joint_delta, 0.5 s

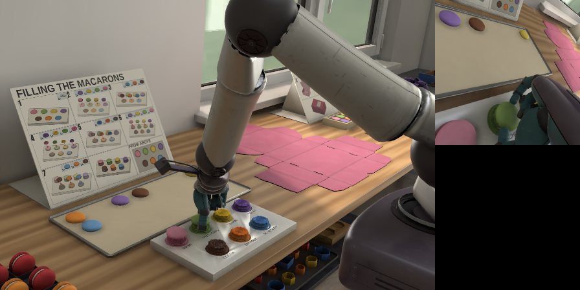R joints -41 60 -39 108 -24 6 97, 539 -7 33, 0 0 -100, 65 -76 0, 24, tips 16 20 106, 16 74 108, 7 45 66, -10 42 59, -22 41 54. Torso joints 730. Camera -111 797 599, 57 -74 -34, -77 -63 7

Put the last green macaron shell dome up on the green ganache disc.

R500504500499501498501498t500501500i500499500m500500501r500500501l501500500
